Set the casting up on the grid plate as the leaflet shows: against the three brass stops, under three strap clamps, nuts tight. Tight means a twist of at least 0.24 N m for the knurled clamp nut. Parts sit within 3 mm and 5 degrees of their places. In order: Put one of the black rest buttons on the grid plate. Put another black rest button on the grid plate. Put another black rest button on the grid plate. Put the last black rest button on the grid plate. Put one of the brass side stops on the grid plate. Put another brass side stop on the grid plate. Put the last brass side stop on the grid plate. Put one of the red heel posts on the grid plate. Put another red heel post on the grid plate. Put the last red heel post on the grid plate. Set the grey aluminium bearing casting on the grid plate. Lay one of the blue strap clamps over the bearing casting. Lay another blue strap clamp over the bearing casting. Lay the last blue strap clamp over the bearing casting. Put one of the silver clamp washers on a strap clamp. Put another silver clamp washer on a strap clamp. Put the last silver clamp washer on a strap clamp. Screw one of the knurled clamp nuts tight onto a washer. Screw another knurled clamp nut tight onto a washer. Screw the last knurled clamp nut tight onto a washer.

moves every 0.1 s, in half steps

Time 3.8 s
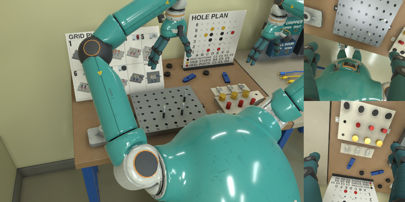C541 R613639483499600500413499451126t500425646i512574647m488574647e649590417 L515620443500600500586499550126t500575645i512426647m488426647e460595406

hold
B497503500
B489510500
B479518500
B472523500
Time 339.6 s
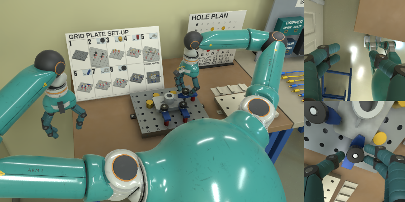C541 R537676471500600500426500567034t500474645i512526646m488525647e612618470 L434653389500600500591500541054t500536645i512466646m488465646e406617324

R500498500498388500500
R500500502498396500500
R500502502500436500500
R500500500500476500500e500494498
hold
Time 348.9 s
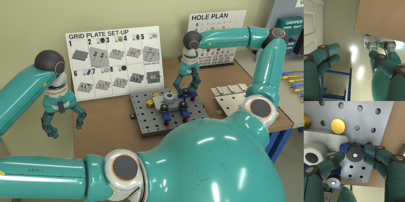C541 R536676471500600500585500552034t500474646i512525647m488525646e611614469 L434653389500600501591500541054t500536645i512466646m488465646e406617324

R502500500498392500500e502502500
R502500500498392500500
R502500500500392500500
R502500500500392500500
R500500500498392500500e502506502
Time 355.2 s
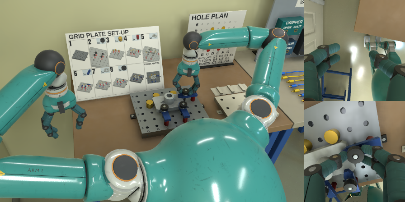C541 R536677472500600500600500491023t500480644i512520646m488520646e611614468 L434653389500600501591500541054t500536645i512466646m488465646e406617324

R500498502500590500500m500478491
R502498502500592500500
R502498500500592500500e502488494
R502498500500588500500
R500498500500556500500
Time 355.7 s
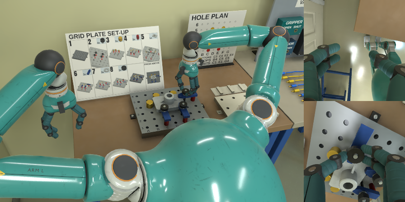C541 R536677472500600500561500421023t500480644i512520646m488520646e611611468 L434653389500600501591500541054t500536645i512466646m488465646e406617324

hold
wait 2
Rt500514495i500489497m500488497
Rt500499500i500499500m500499500
R500498498500496500500t500498500i500501500m500501500
R500500498500488500500t500498500i500503500m500502500
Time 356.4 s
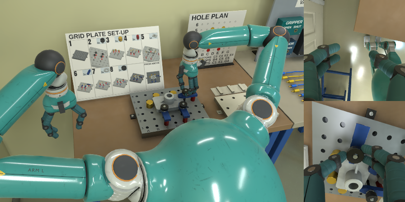C541 R536677472500600500555500416027t500477645i512520647m488522647e611611467 L434653389500600501591500541054t500536645i512466646m488465646e406617324

R498500500500482500500t500498500m500503500
R498500500500482500500
R500500500500488500500i500501500
Rt500500499i500501499
hold
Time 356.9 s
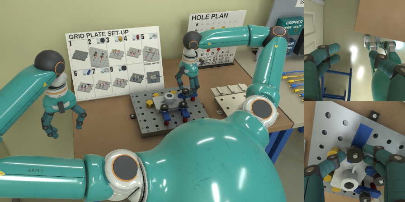C541 R536677472500600500564500424031t500476644i512523646m488525647e611612468 L434653389500600501591500541054t500536645i512466646m488465646e406617324

Rt500499500i500502500
Rt500502501i500497501m500496500
Rm500495500
Rt500503501i500495500m500495500
Rt500504501i500494500m500499500
R500500500502502500500t500505498i500495498m500495498
Rt500516493i500487495m500487495
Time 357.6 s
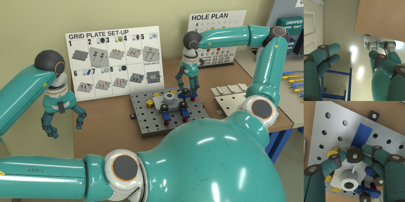C541 R536676472500600500564500423026t500478646i512521647m488522647e611612468 L434653389500600501591500541054t500536645i512466646m488465646e406617324

R500500502500508500500t500525488i500480492m500479492
R500500502500534500500t500520491i500484494m500484494
R500500500500562500500i500484494m500483494
R502498500500576500500t500522490i500482493m500481493e500492496
R498498500500574502500t500525489i500481493m500478492
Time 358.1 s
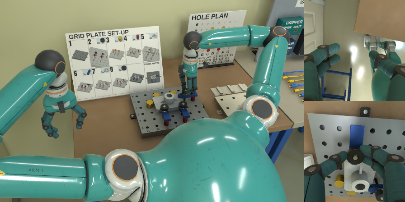C541 R537677472500600500530500405022t500480644i512517646m488521646e611611467 L434652389500600501591500541054t500536645i512466646m488465646e406617324

R496498498500548500500t500527487i500482493m500475490
Ri500485494m500473490
R490498500
Ri500487494
R490498500502502502500t500520491i500490496m500479493
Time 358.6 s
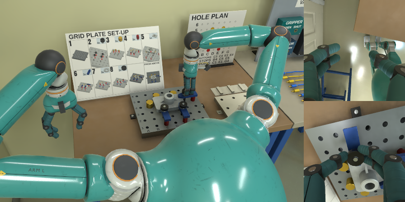C541 R538677472501600500510500400020t500480644i512514645m488522646e612611467 L434652389500600501591500541054t500536645i512466646m488465646e406617324

Rt500507498i500496499m500493498
R490496500500504502500t500499500i500501500m500501500
Rt500498500i500502500m500502500
Rt500497500i500503500m500503500
Rt500496500i500503500m500503500
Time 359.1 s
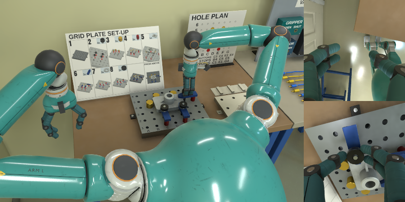C541 R537676472500600500508500400028t500477645i512519646m488525647e612611467 L434652389500600501591500541054t500536645i512466646m488465646e406617324

R494496500t500486501i500515500m500511500
R496482500t500483501i500522499m500512500
R500462500500498500500t500487501i500524499
R508440500t500494500i500510500
R518424502i500501501e514480482
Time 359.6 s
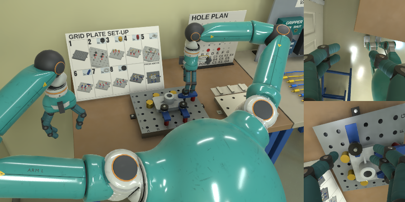C541 R537666472500600500509500400061t500461646i512542646m488537647e612609466 L434653389500600501591500541054t500536645i512466646m488465646e406617324

R540424505e535486475
R564434509i500497500e553500471
R582454512
R592470514
R596486514
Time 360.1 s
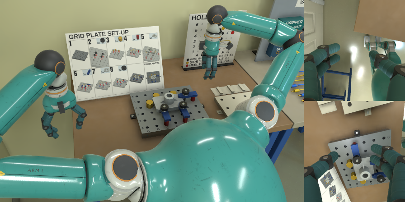C541 R558652476500600500508500400059t500461646i512538646m488537647e627610458 L434653389500600501591500541054t500536645i512466646m488465646e406617324

R598496514
R598500514
R598500514
R598500514
R598500514
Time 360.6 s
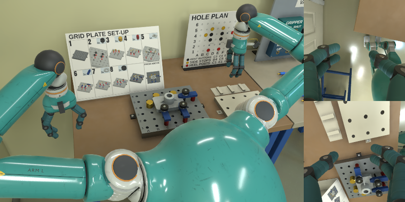C541 R585652480500600500509500400059t500461646i512538646m488537647e644622446 L434653389500600501591499541054t500536645i512466646m488465646e406617324

R590502514
R580502512
R558500509e521512470
R536500507500500500500e513498476
R518500502
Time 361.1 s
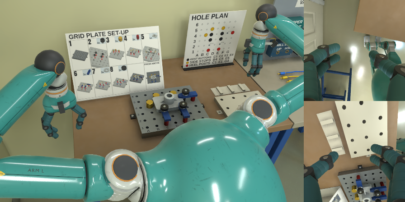C541 R601652483500600500508500400059t500461646i512538646m488537647e651627436 L434653389500600501591500541054t500536645i512466646m488465646e406617324

hold
hold
hold
hold
hold
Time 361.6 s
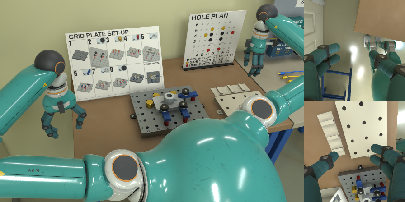C541 R602652483500600500509500400059t500461646i512538646m488537647e651627436 L434653389500600501591500541054t500536645i512466646m488465646e406617324

hold
hold
hold
hold
hold
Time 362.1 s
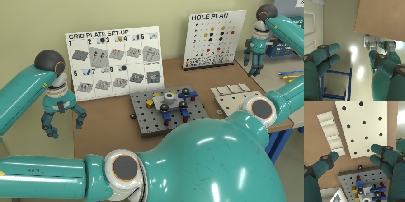C541 R602652483500600500509500400059t500461646i512538646m488537647e651627436 L434653389500600501591500541054t500536645i512466646m488465646e406617324

done
